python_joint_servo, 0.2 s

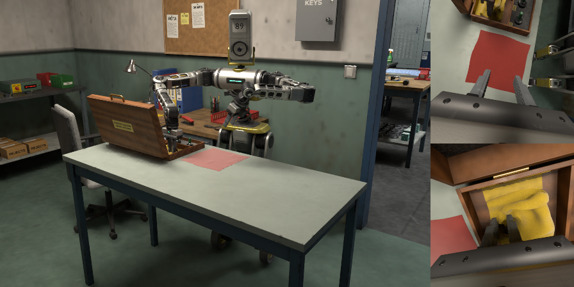R joints 87 42 -110 95 81 -66 65, 470 -205 29, 7 -1 -100, -16 -99 0, 20. L joints 84 52 -80 106 111 -74 -46, 418 115 206, -8 -53 -85, -99 14 0, 49. Torso joints 465. Base. Camera 2037 950 680, -83 -47 -30, -49 87 -1
right.servo_j([1.510, 0.730, -1.925, 1.654, 1.414, -1.152, 1.139])
right.gripper.move(0.020)
left.servo_j([1.468, 0.901, -1.391, 1.851, 1.935, -1.286, -0.808])
left.gripper.move(0.049)
torso.move(0.465)
base.move(0.000, 0.000, 0.000)

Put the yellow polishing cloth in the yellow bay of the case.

right.servo_j([1.508, 0.736, -1.925, 1.656, 1.412, -1.150, 1.136])
right.gripper.move(0.011)
